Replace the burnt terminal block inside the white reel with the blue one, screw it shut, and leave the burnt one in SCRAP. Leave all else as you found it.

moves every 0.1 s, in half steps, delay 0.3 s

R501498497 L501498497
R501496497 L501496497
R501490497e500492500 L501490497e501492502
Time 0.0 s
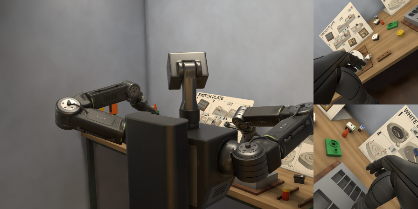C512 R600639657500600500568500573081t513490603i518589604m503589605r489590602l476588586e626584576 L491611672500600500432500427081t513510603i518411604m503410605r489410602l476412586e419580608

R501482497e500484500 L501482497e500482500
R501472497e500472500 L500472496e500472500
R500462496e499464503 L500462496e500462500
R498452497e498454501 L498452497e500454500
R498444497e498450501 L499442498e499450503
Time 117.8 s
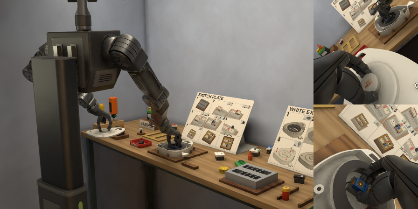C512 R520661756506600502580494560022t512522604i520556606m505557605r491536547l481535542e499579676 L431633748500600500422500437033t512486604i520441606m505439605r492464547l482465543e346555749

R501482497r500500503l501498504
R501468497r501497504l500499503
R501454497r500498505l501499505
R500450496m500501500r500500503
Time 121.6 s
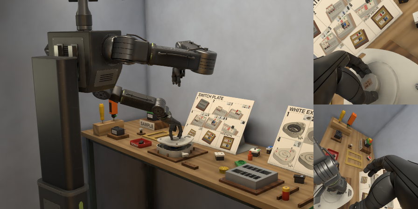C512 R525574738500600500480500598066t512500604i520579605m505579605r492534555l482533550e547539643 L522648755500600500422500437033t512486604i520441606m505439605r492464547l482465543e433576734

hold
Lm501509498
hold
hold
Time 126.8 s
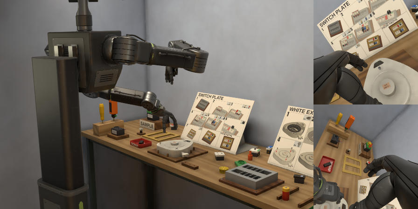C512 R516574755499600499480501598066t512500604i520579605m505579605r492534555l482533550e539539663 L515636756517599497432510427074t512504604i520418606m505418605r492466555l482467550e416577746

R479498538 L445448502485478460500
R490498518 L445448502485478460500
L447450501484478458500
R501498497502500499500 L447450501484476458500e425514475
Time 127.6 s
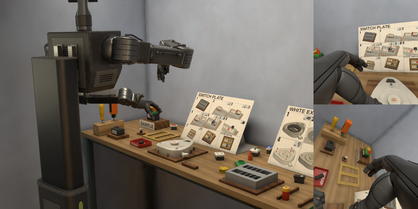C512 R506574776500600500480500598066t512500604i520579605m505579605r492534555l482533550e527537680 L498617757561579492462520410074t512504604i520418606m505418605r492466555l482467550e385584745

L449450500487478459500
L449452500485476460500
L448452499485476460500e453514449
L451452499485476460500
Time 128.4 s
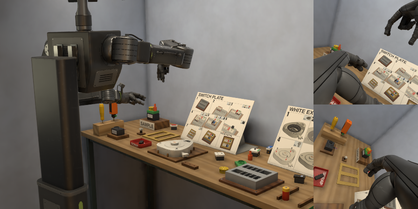C512 R506574775500600500479500598066t512500604i520579605m505579605r492534555l482533550e527537680 L480598758592539503498512401074t512504604i520418606m505418605r492466555l482467550e364588730

hold
hold
hold
hold
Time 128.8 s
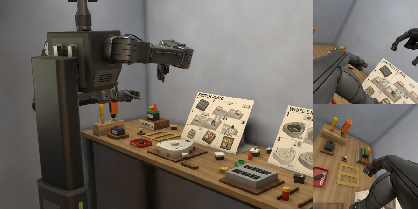C512 R506574775500600500480500598066t512500604i520579605m505579605r492534555l482533550e527537680 L475593759596526509507507401074t512504604i520418606m505418605r492466555l482467550e361590724

R501498495 L501498495
L502498492
R501498495
hold
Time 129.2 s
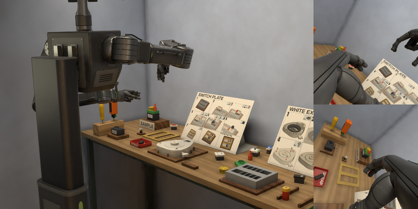C512 R506574776500600500479500598066t512500604i520579605m505579605r492534555l482533550e527537680 L475593759596525509508507401074t512504604i520418606m505418605r492466555l482467550e361590723

L501500497
hold
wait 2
B505503505
B513508514
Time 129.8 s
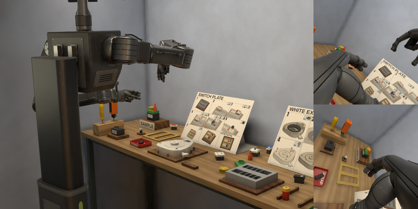C512 R506574775500600500479500598066t512500604i520579605m505579605r492534555l482533550e527537680 L476593758596525509508507401074t512504604i520418606m505418605r492466555l482467550e361590723

B521514523
B529519532
R496502509 B537525540
B544529547
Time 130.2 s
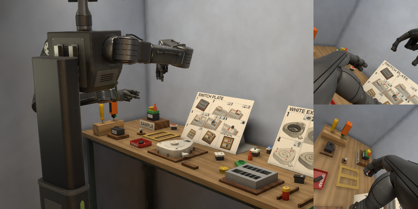C512 R504573780500600501477499597066t512500604i520579605m505579605r492534555l482533550e527537685 L473592762596525512510508401074t512504604i520418606m505418605r492466555l482467550e360590725

B548532552
B550534556
B552536557
B552536557
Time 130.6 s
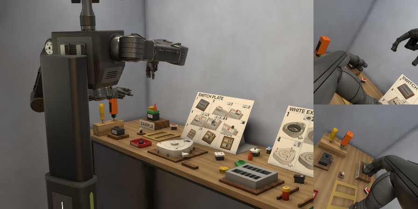C512 R488574810500600500465500594066t512500604i520579605m505579605r492534555l482533550e524537714 L461593789594525524522507403074t512504604i520418606m505418605r492466555l482467550e354591735

B550535556
B547532552
B543529547
B537524540
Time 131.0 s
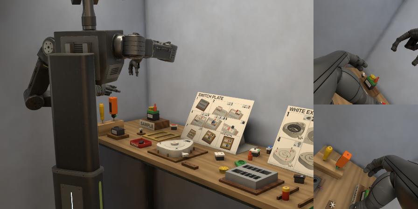C512 R461574846500600500450500587066t512500604i520579605m505579605r492534555l482533550e513537756 L438593820589525539538507408074t512504604i520418606m505418605r492466555l482467550e342590749

B530519532
B521514523
B512508514
hold
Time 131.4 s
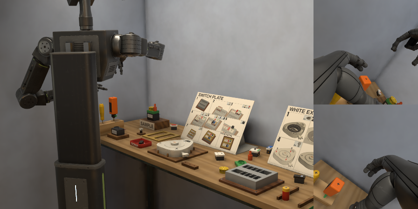C512 R436574871500600500439500579066t512500604i520579605m505579605r492534555l482533550e499537790 L416593842583525550550507414074t512504604i520418606m505418605r492466555l482467550e330590759

hold
hold
hold
hold
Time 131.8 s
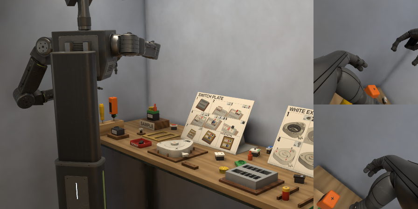C512 R429573876500600500436500577066t512500604i520579605m505579605r492534555l482533550e493537801 L410593846581525553553507416074t512504604i520418606m505418605r492466555l482467550e326590761

hold
hold
hold
hold
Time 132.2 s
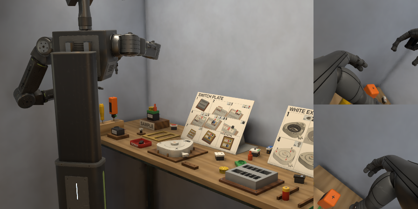C512 R430573875500600500436500577066t512500604i520579605m505579605r492534555l482533550e493537801 L410593846581525553553507416074t512504604i520418606m505418605r492466555l482467550e326590762

hold
hold
hold
R498518497
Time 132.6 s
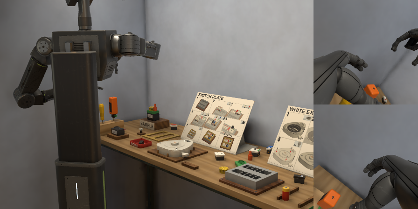C512 R430573875500600500436500577066t512500604i520579605m505579605r492534555l482533550e493537801 L410592846581525553553507416074t512504604i520418606m505418605r492466555l482467550e326590762

R497540495
R494568494
R491586493500498500500
R491594493
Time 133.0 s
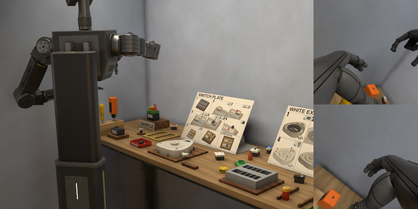C512 R429575875500600500436500577066t512500604i520579605m505579605r492534555l482533550e493537801 L410593846581525553553507416074t512504604i520418606m505418605r492466555l482467550e326590762

R490594495
R492580495
R494562494
R497538495
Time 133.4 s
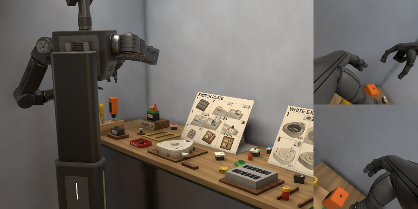C512 R428589875500600499436500577066t512500604i520579605m505579605r492534555l482533550e491544800 L410593846581525553553507416074t512504604i520418606m505418605r492466555l482467550e326590762

hold
hold
hold
hold
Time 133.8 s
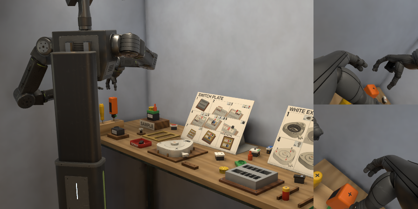C512 R427600875500600499436500576066t512500604i520579605m505579605r492534555l482533550e488550799 L410593846581525553553507416074t512504604i520418606m505418605r492466555l482467550e326590762

hold
Rt501497500i499503501m500502500r500500503l500499501
Rt501494500i498505501m499505500r499501521l501497511
Rt500491499i498506500m498509500r497522543l499508532
Rt500492499i499507499m498509500r497544544l495535539
Rr499554526l493553525
Rr500538506
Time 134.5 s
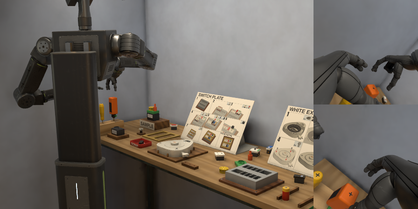C512 R427600875500600500436500576069t512499604i520581606m505580605r492534557l482532551e488550799 L410593846581525553553507416074t512504604i520418606m505418605r492466555l482467550e326590762

Rr501517498l499524496
Rr500507498l500511495
R502508496t500509501i499495500m500495499r500496499l501498501
R502528496i499495500m500489499r500491500l500496502
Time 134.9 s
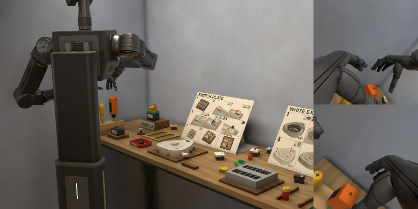C512 R427600875500600500436500576081t513490603i518587605m503589606r489583604l476577590e488550799 L410593846581525553553507416074t512504604i520418606m505418605r492466555l482467550e326590762

R502552496500502500500t500508501i500497500m500490500r500495500l500496502e488518496
R501570497t500504500i500501499r500495500
R501582497i500503498
R500586496502502499500i500504498
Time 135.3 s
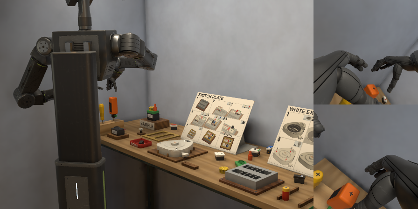C512 R427602875500600500436500576074t513496604i517582606m503584605r490584602l477581589e488551799 L410593846581525553553507416074t512504604i520418606m505418605r492466555l482467550e326590762

R501580495t500507501m500498500
R502566496t499500500i501506498m500501500
R502546496t500499500i501503498m500501500
R501526497m500501500
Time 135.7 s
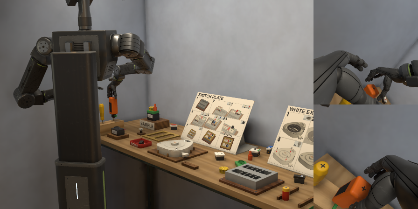C512 R427615875500600499436501577066t513500604i517579607m503579605r490579602l477580590e484556798 L410593846581525553553507416074t512504604i520418606m505418605r492466555l482467550e326590762

Ri500502499
R501500497i500503498
Rt500505500i500503498m500495500r500495500l500496502
Ri500508498
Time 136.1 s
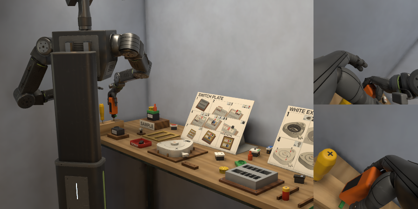C512 R427625875500600500437500577066t513501605i518580607m503579605r490579602l477580590e480561796 L410593846581525553553507416074t512504604i520418606m505418605r492466555l482467550e326590762

Rm500495500r500495500l500496502
Rt500504500m500495500r500495500l500495501
Rt500504500m500495500r500495500l500494500
Rt500504500m500495500r500495500l500496500
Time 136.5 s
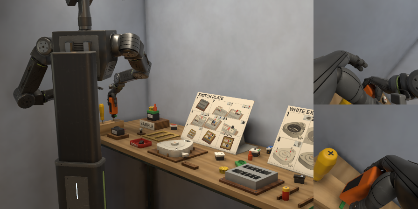C512 R427625875501600500437500577062t513503605i518580607m503575605r490575602l477577591e480561796 L410593846581525553553507416074t512504604i520418606m505418605r492466555l482467550e326590762

Rt500504500m500495500r500495500
Rt500504500m500495500r500495500l500497499
Rt500504500m500495500r500495500l500496500
Rt500504500m500495500r500495500l500496500
